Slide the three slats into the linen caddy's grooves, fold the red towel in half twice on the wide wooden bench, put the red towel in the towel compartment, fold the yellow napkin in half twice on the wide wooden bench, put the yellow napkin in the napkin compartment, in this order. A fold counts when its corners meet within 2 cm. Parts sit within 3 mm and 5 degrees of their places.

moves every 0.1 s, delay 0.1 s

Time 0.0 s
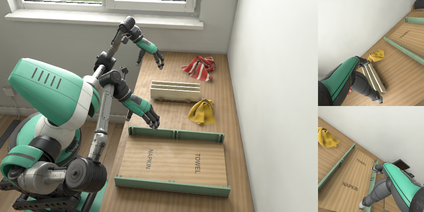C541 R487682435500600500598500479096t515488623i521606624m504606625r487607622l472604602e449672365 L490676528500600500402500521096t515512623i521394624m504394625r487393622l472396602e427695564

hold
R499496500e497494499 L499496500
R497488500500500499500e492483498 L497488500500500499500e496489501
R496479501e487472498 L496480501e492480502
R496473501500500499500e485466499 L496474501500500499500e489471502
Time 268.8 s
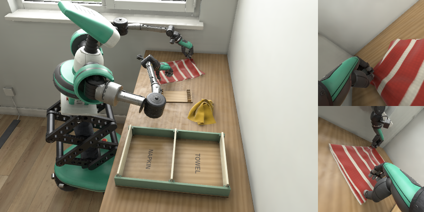C541 R508736590512598512565483574040t515518624i521574626m504574625r488575622l472576610e497702481 L550736649512599499401512511000t516450620i521442626m505454621r487451621l473449610e437687662

R495500500498485501500
R495500501498485501500t500499500i500502500m500502500r500502500l500502500
R495500500498485502500m500501500r500501500
R495500500498485502500t500498500i500502500m500501500r500502500l500502500
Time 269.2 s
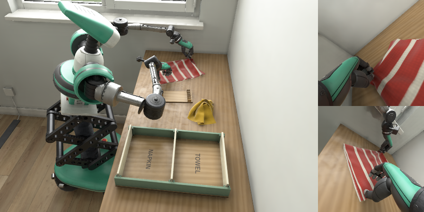C541 R505736590507599511544487589043t515518624i521576626m504576625r488576622l472578610e497701478 L550736649512599499401512511000t516450620i521442626m505454621r487451621l473449610e437687662

R495500500498485501500m500501500r500501500
R495500500498485501500t500498500i500502500m500502500r500502500l500502500e500495498
R495500500498485501500
R495500501498485501500t500498500m500502500r500502500l500502500
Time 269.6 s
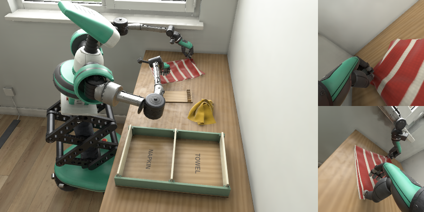C541 R503736590504599509525490596046t515516624i521578626m504578625r488578622l472580610e497699477 L550736649512599499401512511000t516450620i521442626m505454621r487451621l473449610e437687662

R495500501498485501500t500499500i500501500
R495500501498485502500t500498500i500502500
R496502500498486502500t500499500m500501500r500501500
R496503499499487501500i500501500
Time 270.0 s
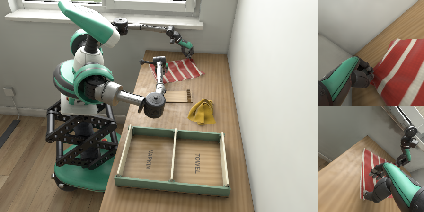C541 R501737590500600506501494600049t515514624i521579626m504579625r488580622l472581610e497699479 L550736649512599499401512511000t516450620i521442626m505454621r487451621l473449610e437687662

R497503499499490500500
R498503500500494500500
R499503500
hold
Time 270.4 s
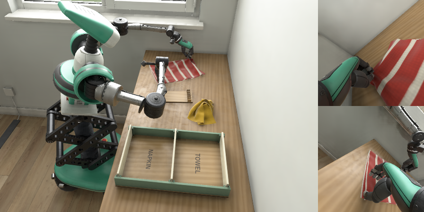C541 R500738590500600506493494600050t515514624i521579626m504579625r488580622l472581610e497700480 L550736649512599499401512511000t516450620i521442626m505454621r487451621l473449610e437687662

hold
hold
R499500500499501500500
R499500500499502500500
R499501500499503500500
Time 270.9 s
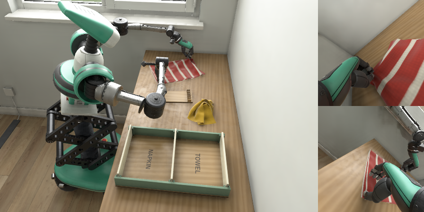C541 R500738590500600506495494600050t515514624i521579626m504579625r488580622l472581610e497700480 L550736649512599499401512511000t516450620i521442626m505454621r487451621l473449610e437687662

R499502500499504500500
R498503500499504500500e501496500
R498505500499504500500
R499506500498502500500
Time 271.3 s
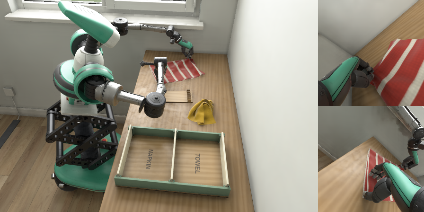C541 R499740590500600504501496600050t515514624i521579626m504579625r488580622l472581610e498699480 L550736649512599499401512511000t516450620i521442626m505454621r487451621l473449610e437687662

R500505501
R500504500499500500500
Rt501499500i500502500m500502500r500502500l500502500
R499504500500497500500t501498500
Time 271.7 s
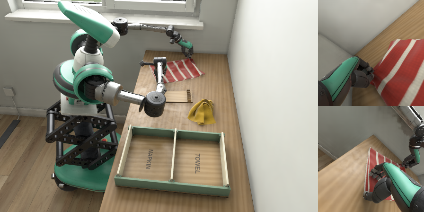C541 R499740590500600502501498600051t514514624i521580626m504580625r488581622l472582610e498699481 L550736648512599499401512511000t516450620i521442626m505454621r487451621l473449610e437687662

R499504502500495500500t501497500i500503500m500503500r500503500l500503500
R498504502500494500500t501496501i500504500m500503500l500503500
R498503502500494500500t501496501i500504500m500504500r500502500
R498504501500493500500t501495500i500505499m500505500r500503500l501503500
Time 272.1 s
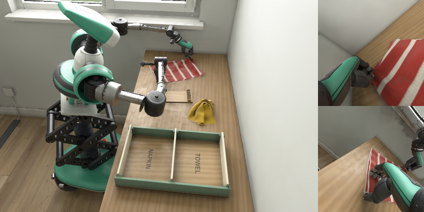C541 R499740591500600502492498600058t515510625i521584625m504583625r488583622l472586610e498700482 L550736648512599499401512511000t516450620i521442626m505454621r487451621l473449610e437687662

R498504501500494500500t501495500i500504499m500505500
hold
Rt500496500i500500501l500501499
R500504499501499501500l499502499
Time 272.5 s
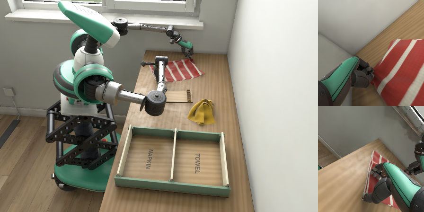C541 R498740591500600501488499599063t515509624i521587625m504586625r488585622l473588610e498700483 L550736649512599499401512511000t516450620i521442626m505454621r487451621l473449610e437687662

R500503499i500498500l499501499
R500500499i500498500m500500501l500499500
R500495499t500499501i501500500m500501501r500498500l500497500
R500489500501501500500i500501500r500499500
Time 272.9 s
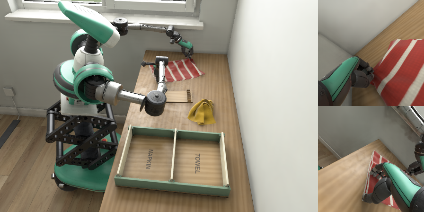C541 R498740591499600502487498599065t515506624i521585625m504587626r488585622l472587609e498700483 L550736649512599499401512511000t516450620i521442626m505454621r487451621l473449610e437687662

R501484501502503500500t500499500i500503500m500501500r500502500l500502500
R504479502502507500500i500503500m500501499r500505500l500504500
R506477501502509500500
R504485501501506500500l501502500
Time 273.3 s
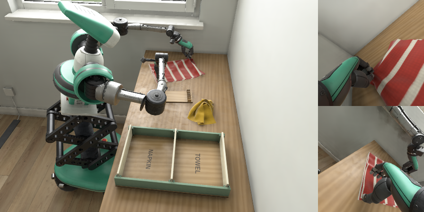C541 R500732592500600505496495600067t515505625i521588625m504588625r488588622l472590609e499697482 L550736649512599499401512511000t516450620i521442626m505454621r487451621l473449610e437687662

hold
R500499500
hold
hold
R502499500500502500500l499501500
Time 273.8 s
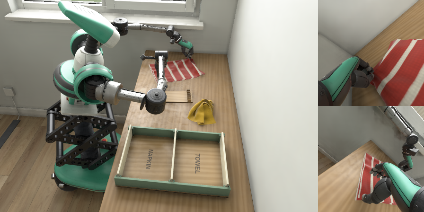C541 R500730592500600505498495600068t515505624i521588625m504589625r488589622l473590609e499696482 L550736649512599499401512511000t516450620i521442626m505454621r487451621l473449610e437687662

R506499501500504500500t500501500r500499500l499500500
R512498502500507500500t500505500i500497500m500498500e501494501
R517496502500511500500t500502500i500498500r500498500l500499500
R522495502500514499500t500504500i500497500r500498500l500499500
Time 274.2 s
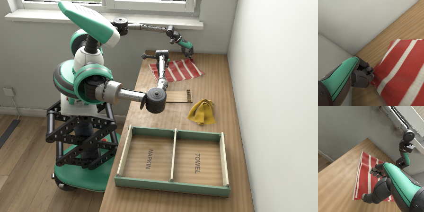C541 R505729593500600505509495600063t515508625i521586625m504587625r488588622l472589609e499694483 L550736648512599499401512511000t516450620i521442626m505454621r487451621l473449610e437687662

R525495502500515499500t500510500i500494500m500496500r500497500l500497500
R525494501500515500500t500501500i500499500m500499500r500497500l500498500
R525494501501516500500t500506500i500496500m500497500r500496500l500497500
R525494501501516499500t500497500i500499500m500498500
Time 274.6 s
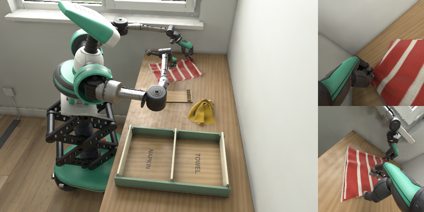C541 R518727593502600505534495594055t515514625i521582625m504584625r488584622l472586609e499693484 L550736649512599499401512511000t516450620i521442626m505454621r487451621l473449610e437687662

R525495502500516499500t500500499i500498500l500497500
R527495504500516499500t500501500i500499500r500498500e502492510
R529496505500516499500t500508499i500496500m500499500r500497500l500497500
R531498506501515499500t500501500i500499500
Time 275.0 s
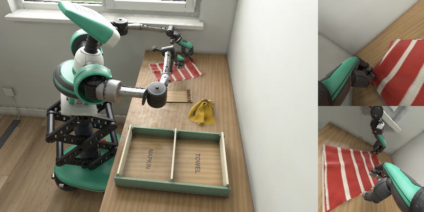C541 R530725595503600504556494583049t515517624i521580625m504583625r488581622l472582609e500690489 L550736649512599499401512511000t516450620i521442626m505454621r487451621l473449610e437687662

R534501507501515499500t500507500i500496500m500497500r500497500l500498500
R536503509501514498500t500498500i500499500m500498500
R535504511502513498500t500500501i500497500m500495500r500497500l500498500
R535505512502512498500t500501500m500499500l500498500e500498523
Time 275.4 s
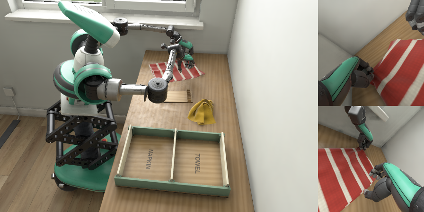C541 R545727600505600506571492570046t515517625i521577625m504579625r488578622l472580609e501690497 L550736649512599499401512511000t516450620i521442626m505454621r487451621l473449610e437687662

R535506513502512498500t500507499i500496499m500499500r500497500l500497500
R534506513501511498500t500501500i500498500m500497500
R532509514500511498500t500504500i500497500m500497500r500498500l500498500
R527512513499509500500t500498500i500500501m500498500
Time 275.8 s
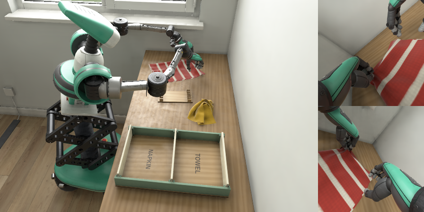C541 R559729605508600505581491558040t515520624i521575625m504577625r488576622l472578609e499690510 L550736648512599499401512511000t516450620i521442626m505454621r487451621l473449610e437687662

R521516511499507502500t500501500i500499500
R515513507499505502500t500498500i500501500m500498500
R508508504499503501500
R503503501
